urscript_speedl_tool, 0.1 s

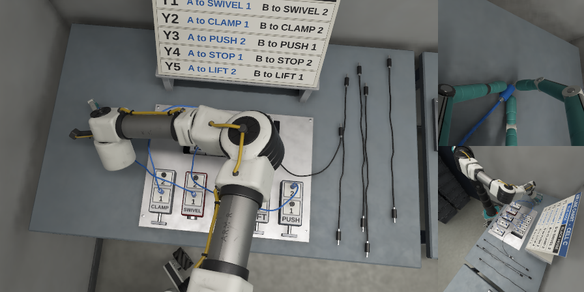R -357 1068 378, -39 71 59, 53 -35 77, 16, tips 0 -14 198, 13 7 199, -12 8 199. Base. Camera 1083, -1 97 24, 100 1 0

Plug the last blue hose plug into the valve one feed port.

speedl(in_tool([0.000, 0.000, 0.000, 0.00, 0.00, 0.00]), a=5)
rq_move(255)
set_thumb([0.000, 0.007, -0.011])
set_index([0.000, 0.000, 0.000])
set_middle([0.013, -0.005, -0.006])
set_base([0.000, 0.000, 0.00])
